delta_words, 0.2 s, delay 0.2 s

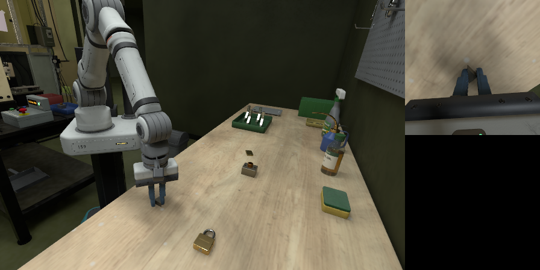R -111 397 463, 0 100 0, -93 0 -37, 15. Camera 409, 2 38 93, 100 -5 0

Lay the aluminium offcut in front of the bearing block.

R up 15 tipaway 0 close 4
